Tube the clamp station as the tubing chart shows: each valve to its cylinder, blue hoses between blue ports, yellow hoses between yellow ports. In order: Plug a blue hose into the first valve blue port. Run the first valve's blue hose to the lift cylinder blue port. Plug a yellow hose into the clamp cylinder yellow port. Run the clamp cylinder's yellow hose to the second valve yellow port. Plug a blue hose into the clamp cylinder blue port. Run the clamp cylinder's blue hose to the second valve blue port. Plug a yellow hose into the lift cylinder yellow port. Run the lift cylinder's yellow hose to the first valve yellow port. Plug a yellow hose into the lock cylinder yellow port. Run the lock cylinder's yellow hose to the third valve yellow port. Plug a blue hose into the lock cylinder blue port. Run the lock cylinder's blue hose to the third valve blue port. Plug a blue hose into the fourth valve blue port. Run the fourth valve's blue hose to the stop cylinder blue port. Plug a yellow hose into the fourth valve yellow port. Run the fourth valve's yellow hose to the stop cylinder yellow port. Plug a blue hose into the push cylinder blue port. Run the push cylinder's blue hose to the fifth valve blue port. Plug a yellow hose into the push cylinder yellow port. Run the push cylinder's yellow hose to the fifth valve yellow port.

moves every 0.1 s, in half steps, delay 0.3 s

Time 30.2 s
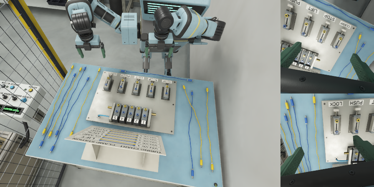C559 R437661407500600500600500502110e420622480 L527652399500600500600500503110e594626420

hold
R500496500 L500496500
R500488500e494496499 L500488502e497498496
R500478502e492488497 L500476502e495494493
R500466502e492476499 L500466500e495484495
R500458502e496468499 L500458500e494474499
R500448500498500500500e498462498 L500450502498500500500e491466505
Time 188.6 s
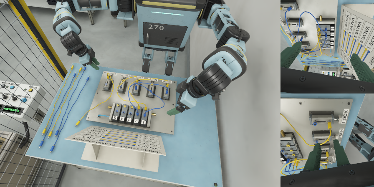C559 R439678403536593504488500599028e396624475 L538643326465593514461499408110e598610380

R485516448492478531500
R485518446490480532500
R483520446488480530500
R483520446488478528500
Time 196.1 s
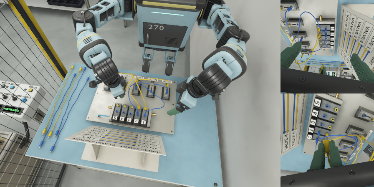C559 R482663345520598509463499593011e439614410 L538643326465593514461499408110e598610380

R504596512505512479500e484560514
R506584528504508487500e476544519
R505558542
R506534548
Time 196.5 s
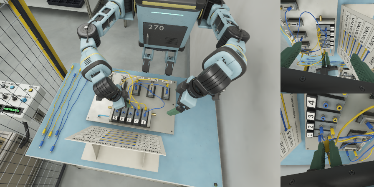C559 R488684343543590512475499597011e439630409 L538643326465593514461499408110e598610380

R505512538
R503506524
hold
R500502502
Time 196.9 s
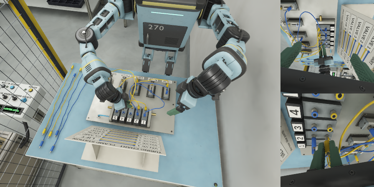C559 R489697350548587511479499598011e432637414 L538643326465593514461499408110e598610380

R500500502500500498500
hold
hold
hold
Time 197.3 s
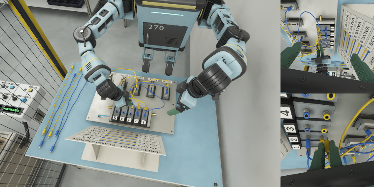C559 R490698353548587511478499598011e430638415 L538643326465593514461499408110e598610380

hold
R501512496
R503524492
R503526494
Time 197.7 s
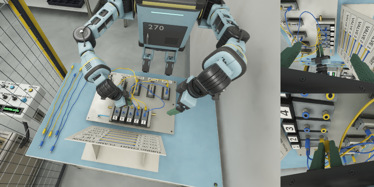C559 R490698354549587511479499598011e430638416 L538643326465593514461499408110e598610380

R502518498
R500514500
R500514500
R500514500
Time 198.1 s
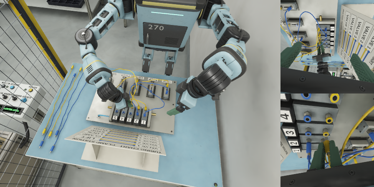C559 R490702352549587511478499598011e432640415 L538643326465593514461499408110e598610380

R500512500
hold
hold
R500506500500500502500
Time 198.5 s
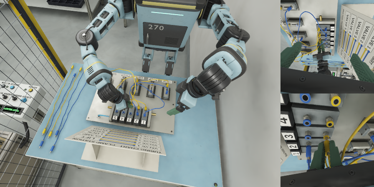C559 R490705352549586511479499598011e432641415 L538643326465593514461499408110e598610380

hold
R500508500
R500512500
R500516500
R500518500
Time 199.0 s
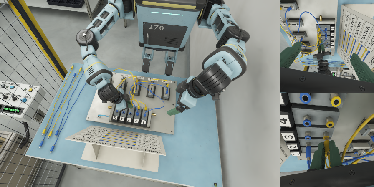C559 R490705352549587512478499598011e432642415 L538643326465593514461499408110e598610380

R500520500
R500524500e504502497
R500528500
R500532500
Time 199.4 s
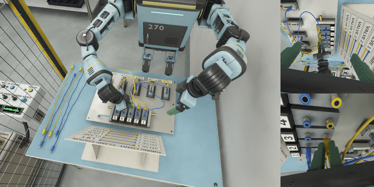C559 R490706352549586512478499598011e433642415 L538643326465593514461499408110e598610380

R500530500
R500534500
R500540500
R500502498500500502500
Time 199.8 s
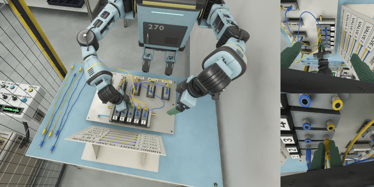C559 R490707352549586512478499598011e433642415 L538643326465593514461499408110e598610380

L499502494
hold
hold
hold
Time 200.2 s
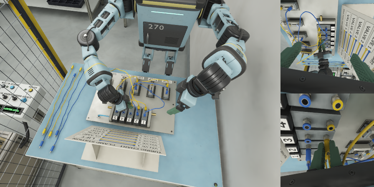C559 R490707352550586512478499598011e433643415 L538644326465593514461499408110e598610380

hold
R500502498498500502500
R500500500
hold
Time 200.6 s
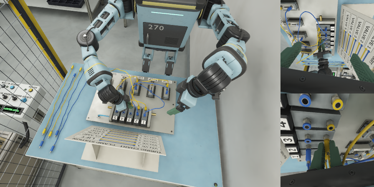C559 R490707352549586512478499598011e433643415 L538643326465593514461499408110e598610380

R500498498
hold
hold
hold
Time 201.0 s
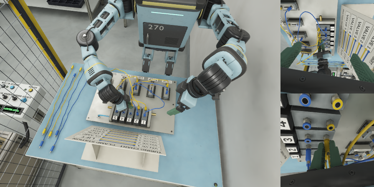C559 R490707352548587511478500598011e433642415 L538643326465593514461499408110e598610380

R500498498500500500517
hold
hold
hold
R498496500
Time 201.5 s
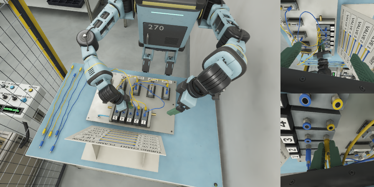C559 R490707352548587512478499598014e433642415 L538643326465593514461499408110e598610380

R492480499
R486456498500502502500
R481430494499508504500e479458507
R481416494499514508500e477446507
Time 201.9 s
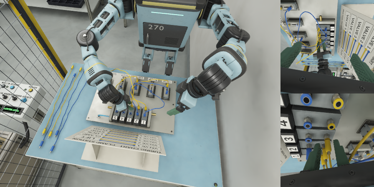C559 R490706352548587511478499598028e433642415 L538643326465593514461499408110e598610380

R485418496498522514500e479442509
R490426499498528518500e483444508
R486426500499530520500e485444508
R474436505501532522500e485448510
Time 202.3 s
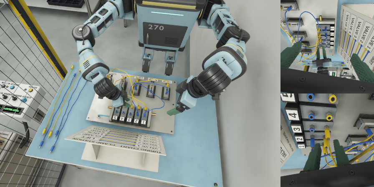C559 R487693351546588508484500599028e429634416 L538643326465593514461499408110e598610380

R463446513503532522500e482452516
R452456518503532520500
R443474524503532522500
R439484528505530522500
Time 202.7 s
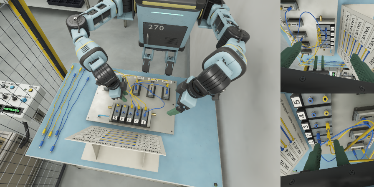C559 R483678352533595499506499600028e425622418 L538644326465593514461500408110e598610380

R437492528507530521500
R433498529509532519500e481478525
R431500529509532519500e481482525
R433498531511530519500
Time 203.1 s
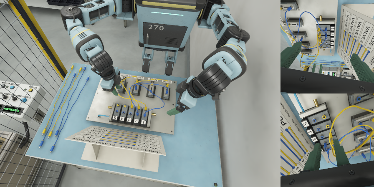C559 R472671357517598495529500596028e420615424 L538643326465593514461499408110e598610380

R433504531513530519500
R431500529513532519500
R431502529513532519500
R431504531515532518500
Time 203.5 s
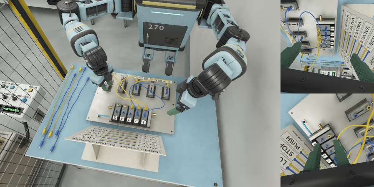C559 R457670363502600499551500586028e416612429 L538643326465593514461499408110e598610380

R434506533516532516500e492494513
R436510537516532514500e490494515
R439514540516532514500
R441520546518530514500
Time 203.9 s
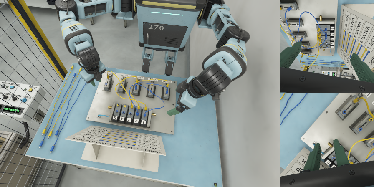C559 R443671370490599510570500571028e413612433 L538643326465593514461499408110e598610380

R446524549518530512500
R450530551520532512500
R456534552519532510500
R461536554519532508500
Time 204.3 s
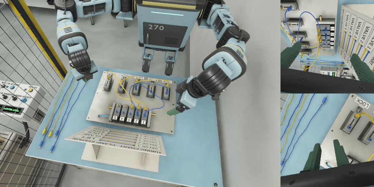C559 R429674379484596525585500553028e410612436 L538643326465593514461499408110e598610380

R463542555521532507500
R465546553521532507500
R468550551521530505500e495522507
R470554548521530503500e498524500
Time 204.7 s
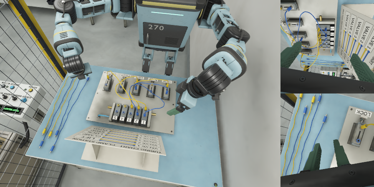C559 R420681390486590542595500531028e408616440 L538643326465593514461499408110e598610380

R474560546520532501500e501528494
R477566543520532501500e503538494
R481570539520528499500e507544491
R486566532516522498500
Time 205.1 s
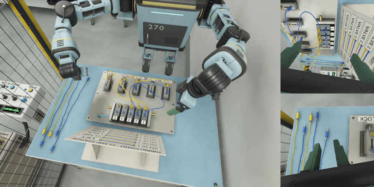C559 R413692401495581558600501508028e406621441 L538643326465593514461499408110e598610380

R489554526508514499500
R494536517504506501500
R497516508
R500504502500500500500
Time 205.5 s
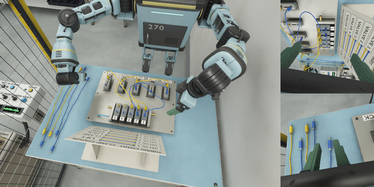C559 R409706409509572569599500487028e408630439 L538643326465593514461499408110e598610380

hold
hold
R503514506500504500500
R506530513500506500500
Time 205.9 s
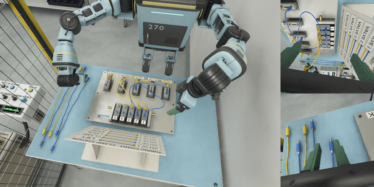C559 R408711412511571570599501484028e408633439 L538643326465593514461499408110e598610380

R509548519500508500500
R509556519498510498500
R506550513
R503538506500504500500
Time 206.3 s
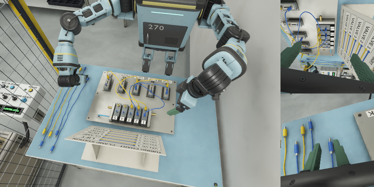C559 R409714413512571570598501482028e408634440 L538643326465593514461499408110e598610380

R502524500
R500514500
Re501496496
hold
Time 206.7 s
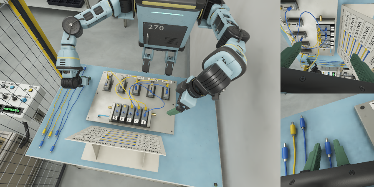C559 R410724416516571569597500477028e409640440 L538643326465593514461499408110e598610380

hold
hold
R498506500498500500472
hold
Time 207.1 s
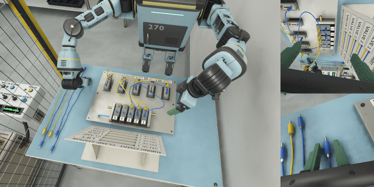C559 R410725416517571569597500477028e410640438 L538643326465593514461499408110e598610380

hold
hold
hold
hold
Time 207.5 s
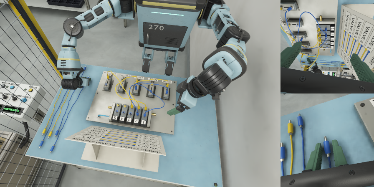C559 R410725415517571568597499477016e410640438 L538643326465593514461499408110e598610380

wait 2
R499498504
R499490504500498502500
R500472502498496502500
R502456500494494501500
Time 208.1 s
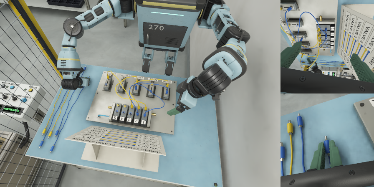C559 R410725415517571568597499477011e410640438 L538643326465593514461499408110e598610380

R506450499486486502500
R510452503480480503500
R514454502476474501500
R515454504476474501500
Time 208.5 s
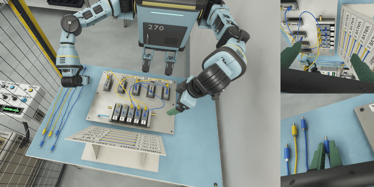C559 R410720416514573567598500480011e407636442 L538643326465593514461499408110e598610380

R517454506476474499500
R519456508475474497500e481474557
R519458508475472497500
R521458509475472497500
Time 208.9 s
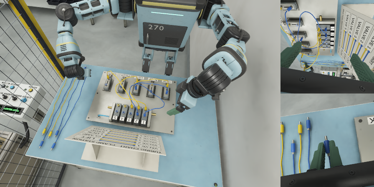C559 R413710416501583555600500497011e401628453 L538643326465593514461499408110e598610380

R524458511475474495500
R523458509475474493500
R523460507475472491500
R525462507476472489500
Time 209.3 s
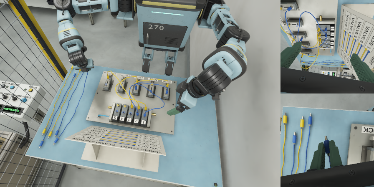C559 R417701418493592538598500518011e397624466 L538643326465593514461499408110e598610380

R529464502478474489500
R530466498478474489500
R531470492476474487500
R530474486478474485500
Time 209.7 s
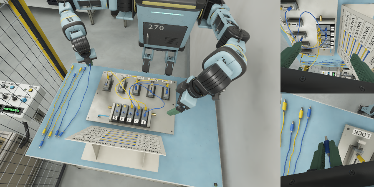C559 R422692420493598518593500537011e396624480 L538643326465593514461499408110e598610380

R530478482478472485500
R529484478480472484500
R527490474480474483500
R527492472481474480500
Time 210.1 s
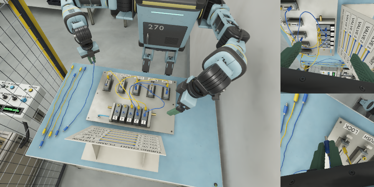C559 R429685418500600500584500555011e396625488 L538643326465593514461499408110e598610380

R525496473481474480500
R522498471481472480500
R522500471483472480500
R520502471485474480500
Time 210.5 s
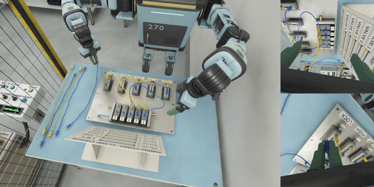C559 R435682413513598487571500571011e396626491 L538643326465593514461499408110e598610380

R520504469487474478500
R520506469487474476500
R518510469487472476500
R516514472489472477500
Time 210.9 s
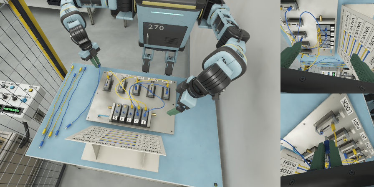C559 R439682407531593479555500584011e396626491 L538643326465593514461499408110e598610380

R516518472491474477500
R515522474493474475500
R512532480493474477500e501496449
R508540483495478480500
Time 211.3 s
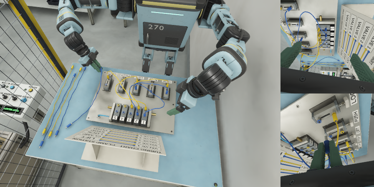C559 R443684400551584480537500593011e396625485 L538643326465593514461499408110e598610380

R504546487496486488500
R505550495499494494500
R502538498498498498500
R500522498
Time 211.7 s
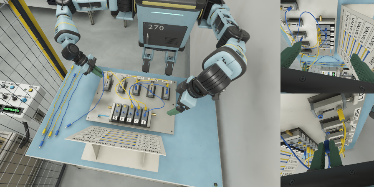C559 R446690395567573487519500598011e396625474 L538643326465593514461499408110e598610380

R500510500 L500500500
hold
hold
hold
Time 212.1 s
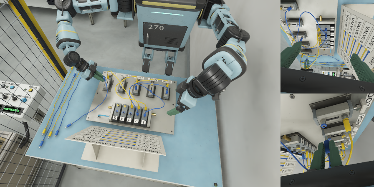C559 R447698394570571488516501599011e397627469 L538643326465593514461499408110e598610380

R502512500
R504524499
R502526500
R500520498
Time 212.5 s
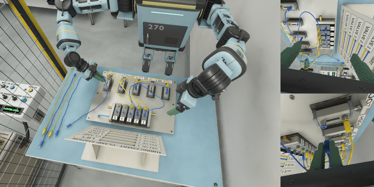C559 R447699394570571488516501599011e397627469 L538643326465593514461499408110e598610380

R500516500
R500512500
R500512500
R500512500
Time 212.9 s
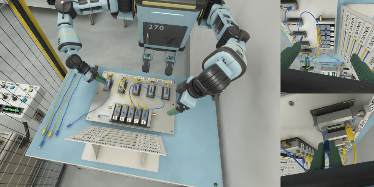C559 R447704394570571488516501599011e397628467 L538643326465593514461499408110e598610380

hold
hold
hold
R500506500
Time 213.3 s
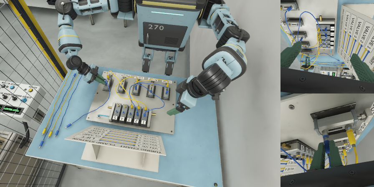C559 R447706394570571488516501599011e397629466 L538643326465593514461499408110e598610380

R500510500
R500516500
R502516500
R502520502
R500524502
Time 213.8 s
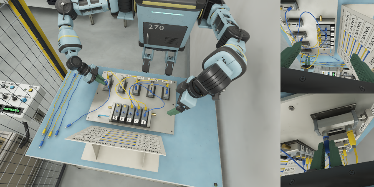C559 R447707394570570488516501599011e397629466 L538643326465593514461499408110e598610380

R500526502
R502524500
R502528500
R500502498500500500500
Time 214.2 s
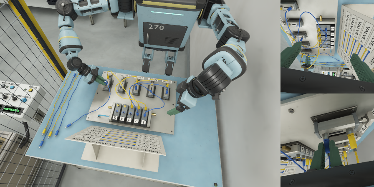C559 R447708394570570488516501599011e398630466 L538643326465593514461499408110e598610380

R500502500500500502500
hold
R500502500500500502500
hold
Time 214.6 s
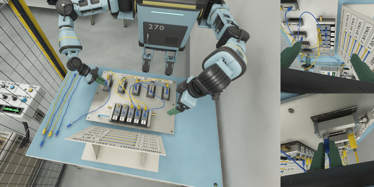C559 R447708394571569488516501599011e398630466 L538644326465593514461500408110e598610380

hold
R502500500500500502500
R502496500 L500502500
hold
hold
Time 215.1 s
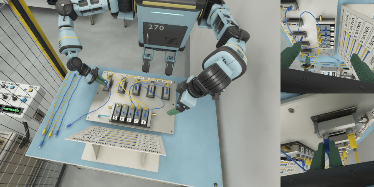C559 R447708394570570488516501599011e398630466 L538643326465593514461499408110e598610380

hold
R500500500500500500500
hold
hold
hold
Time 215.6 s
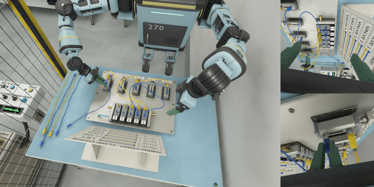C559 R447708394569571488516501599011e397630466 L538643326465593514461499408110e598610380

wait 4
R500500500500500500517
hold
hold
hold
R498496500
